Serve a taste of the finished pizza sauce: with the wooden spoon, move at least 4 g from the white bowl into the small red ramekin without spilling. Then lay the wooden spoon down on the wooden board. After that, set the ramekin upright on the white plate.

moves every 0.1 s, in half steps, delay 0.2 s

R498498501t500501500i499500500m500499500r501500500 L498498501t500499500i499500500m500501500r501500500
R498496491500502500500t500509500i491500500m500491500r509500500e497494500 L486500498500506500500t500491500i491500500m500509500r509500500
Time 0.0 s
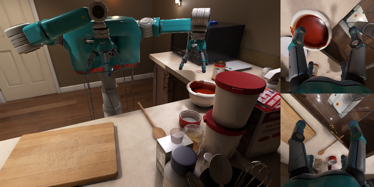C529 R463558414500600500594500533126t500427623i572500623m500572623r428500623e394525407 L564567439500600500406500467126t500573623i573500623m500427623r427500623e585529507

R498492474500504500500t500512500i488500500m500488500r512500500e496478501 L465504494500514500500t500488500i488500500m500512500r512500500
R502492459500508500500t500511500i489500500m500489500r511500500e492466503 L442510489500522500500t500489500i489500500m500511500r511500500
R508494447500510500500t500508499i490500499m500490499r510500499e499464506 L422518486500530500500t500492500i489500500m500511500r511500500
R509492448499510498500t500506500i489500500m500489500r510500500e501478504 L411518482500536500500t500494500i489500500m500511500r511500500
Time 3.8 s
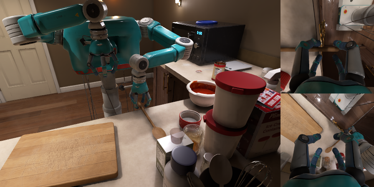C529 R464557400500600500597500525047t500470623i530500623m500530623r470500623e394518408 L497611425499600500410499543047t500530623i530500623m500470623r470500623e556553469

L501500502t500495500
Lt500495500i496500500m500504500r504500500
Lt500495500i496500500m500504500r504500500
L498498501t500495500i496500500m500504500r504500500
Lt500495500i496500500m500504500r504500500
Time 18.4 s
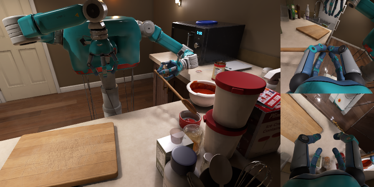C529 R464557400500600500597500525047t500470623i530500623m500530623r470500623e394518408 L523575438414511449469411534011t500510622i512500623m500486623r486500623e577578537

L510496510507518470500
L512496509507518470500
L512496509506518468500
L509496508504518469500
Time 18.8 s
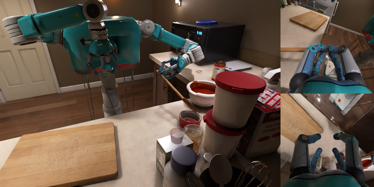C529 R464557400500600500597500525047t500470623i530500623m500530623r470500623e394518408 L526576440413533463454418534011t500510622i512500623m500486623r486500623e582567531

L503496508504518469500
L497496510504520469500
L492496509503522470500
L488496507501522472500
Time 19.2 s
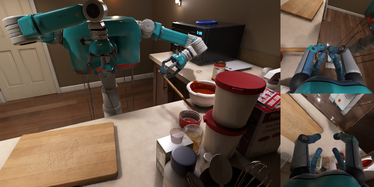C529 R464557400500600500597500525047t500470623i530500623m500530623r470500623e394518408 L527577441419554476441429538011t500510622i512500623m500486623r486500623e585558525

L485496506501524474500
L481496504501524474500
L475498504498526474500
L471498504496528475500
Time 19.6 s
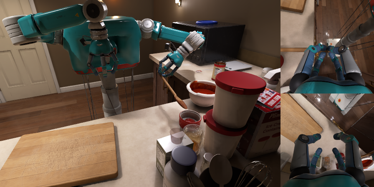C529 R464557400500600500597500525047t500470623i530500623m500530623r470500623e394518408 L525577443429570491435441548011t500510622i512500623m500486623r486500623e585553517

L468498501496528478500
L466498498496528478500
L465496496494528479500
L465496494494528479500
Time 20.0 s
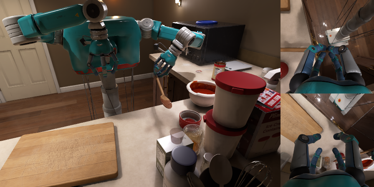C529 R464557400500600500597500525047t500470623i530500623m500530623r470500623e394518408 L519578443442582503437454563011t500510622i512500623m500486623r486500623e583551506

L464496492492528479500
L463496488492528479500
L462496486490528480500
R502498503 L464498485488526481500
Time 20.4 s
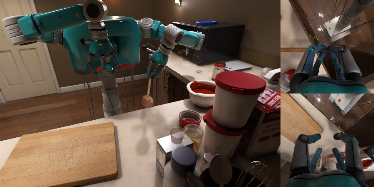C529 R464557400500600500597500525047t500470623i530500623m500530623r470500623e394518408 L512578442458590509446467578011t500510622i512500623m500486623r486500623e578549493

R518506507 L465500484488526481500
R534516509 L464500479487528480500
R551528512 L463502478487526482500
R557534512 L463500480486524485500
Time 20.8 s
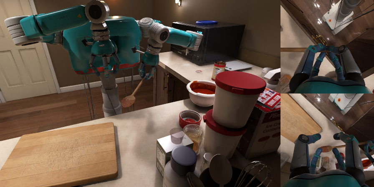C529 R467558401500600500597500525047t500470623i530500623m500530623r470500623e395518408 L504579437474596509460481589011t500510622i512500623m500486623r486500623e571546481

R548526511 L472498486489518488500
R533516510 L483498490491512492500
R515506506 L489498496
hold
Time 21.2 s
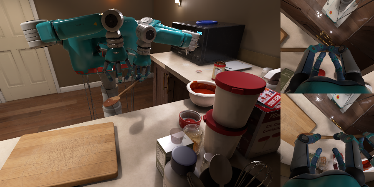C529 R478565403500600501597500525047t500470623i530500623m500530623r470500623e406521411 L498579433486599504473492596011t500510622i512500623m500486623r486500623e563544472

hold
hold
R500514500498498501500
R500530500
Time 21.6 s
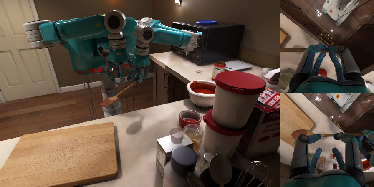C529 R479566403500600500597500525047t500470623i530500623m500530623r470500623e408522411 L497580432487599503475494596011t500510622i512500623m500486623r486500623e561543471

R500542500498498501500
R501548502 L500498503500502500500
R501544502
R501530502
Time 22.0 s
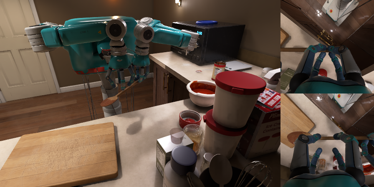C529 R479573402499600499597501526047t500470623i530500623m500530623r470500623e408525411 L497580432487599503475494597011t500510622i512500623m500486623r486500623e561543471

R498514501
R500502503
hold
hold
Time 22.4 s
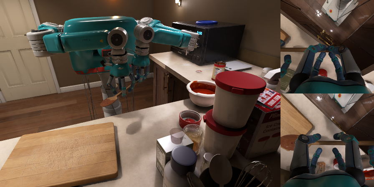C529 R480579402499600499596501526047t500470623i530500623m500530623r470500623e408530411 L497580432487599503475493597011t500510622i512500623m500486623r486500623e561543471

Rt500505500i495500500m500495500r504500500
Rt500506500i494500500m500494500r505500500
Rt500506500r505500500
Rt500506500i494500500m500494500r505500500
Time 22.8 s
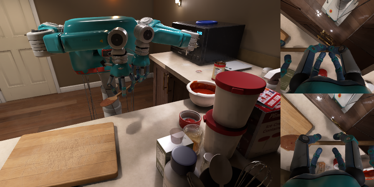C529 R480579403499600499597501526043t500472623i528500623m500528623r471500623e408530411 L497580432487599503475493597011t500510622i512500623m500486623r486500623e561543471

Rt500506500i494500500m500494500r505500500
Rt500506500i494500500m500494500r505500500
Rt500506500i494500500m500494500r505500500
Rt500506500i494500500m500494500r505500500
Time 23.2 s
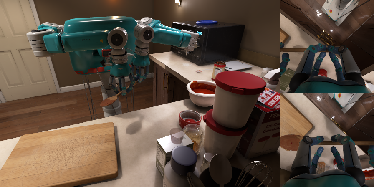C529 R480579403499600499597501526028t500480623i521500624m500521624r477500623e408530411 L497580433487599503475493597011t500510622i512500623m500486623r486500623e561543471

Rt500502500i494500500m500494500r505500500
Rt500500499i494500500m500494500r505500500
Ri498500499m500494499r506500500 L498496501
Ri499500499m500499499r506500500
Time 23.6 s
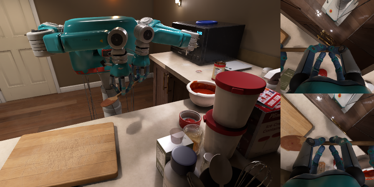C529 R480579403499600499597501526018t500484624i516500624m500515624r483500623e408530411 L497580432487599503475493597011t500510622i512500623m500486623r486500623e561543471

Rr506500500
Rt500505498i489500495m500489495r509500495
Rt500518490i471500482m500472482r525500482
Rt500526482i461500468m500463469r535500468 Lt500473477i462500462m500540461r540500462
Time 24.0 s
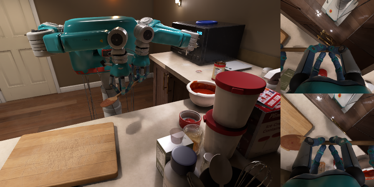C529 R480579402499600499597501526017t500483623i516500624m500514623r487500624e408530411 L497580432487599504475493597011t500510622i512500623m500486623r486500623e561543471

Rt500523484i463500469r533500471 L500494503t500488492i476500482m500526481r526500482
Rt500523483i462500467m500464468r534500469 L500492503t500521504i512500502m500490501r490500501
Rt500524482i461500466m500464467r534500468 L498492501t500550503i549500502m500454501r454500502
Ri461500465m500463466r535500467 Lt500552502i556500499m500447499r446500499
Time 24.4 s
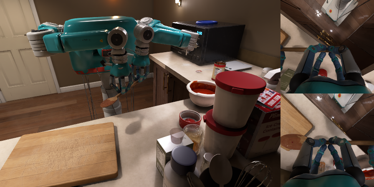C529 R480579403499600499596501526010t500487622i514500623m500511623r489500623e408530411 L497580433487599504475493597011t500510622i512500623m500486623r486500623e561543471

Rt500525481i460500463m500462464r536500465 L501496502t500538497i544500497m500457497r456500497
L501490502t500515497i519500496m500481496r481500496
Rt500526480i459500461m500461462r537500463 L503470500
R496498498t500527478i458500459m500461460r537500461e495494496 L506450495500498500500t500500499m500499500e499466496
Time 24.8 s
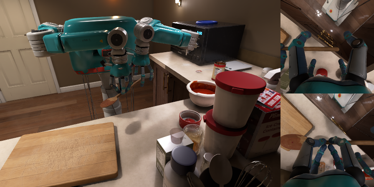C529 R480579402499600499596501526010t500487621i514500624m500511623r489500623e408530411 L497579432487599503475493597111t500563624i562500624m500438624r438500624e561543471

R481500484 L524450482499486498500t500499500e511448504
R460504467500502500500 L545460466499474496500e516446511
R442506449500506500500 L558484457498468494500
R429506433500508500500 L561506451497464492500
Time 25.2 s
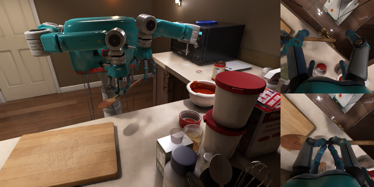C529 R477580400499600499597501526010t500487621i514500624m500511623r489500623e407529410 L501570429488599502468494595115t500564623i564500623m500435623r435500623e562536471

R425508427500508500500 L561518451497462492500
R422510423500508500500e442502489 L561520451495462494500
R421510422500508500500e447500492 L560522450495464494500
R421508422500508500500e454504495 L559524448497464492500
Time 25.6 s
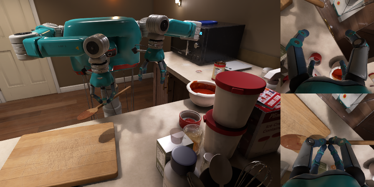C529 R462583385499600500598501520010t500487621i514500624m500511623r489500623e394531407 L515572418493600498444498583115t500564623i564500623m500435623r435500623e565532473

R422508423500508500500e460508497 L558526447498462494500
R425508424500508500500e467506500 L560530447498462494500
R427514430500508500500e473506500 L566534445497464492500
R429522436500506500500 L574538445495466494500
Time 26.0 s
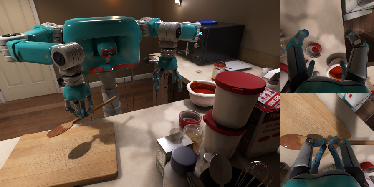C529 R444585367500600500599500514010t500487621i514500624m500511623r489500623e384532405 L528578406498600495423502563115t500564623i564500623m500435623r435500623e564533472

R433530441499506498500 L574542445496474495500
R442542449499506498500 L566550448498484497500
R462556466500504500500 L548542461
R485566484 L530526477
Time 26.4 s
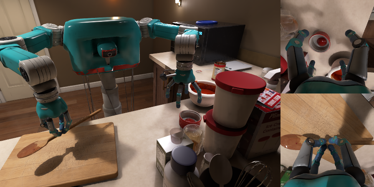C529 R429592353500600500600500509010t500487621i514500624m500511623r489500623e379535405 L544587394503600493411506544115t500564623i564500623m500435623r435500623e559537469

R498554494498502501500 L516512491499500498500
R500534500
R500516503 L498496501
hold
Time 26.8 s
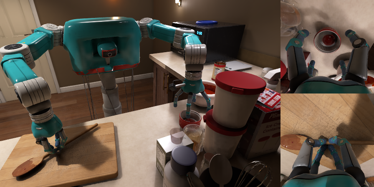C529 R426604349500600500600500507010t500487621i514500623m500511623r489500623e382542406 L550593389504600493410507543115t500564623i564500623m500435623r435500623e554539465

R498502501
hold
hold
hold
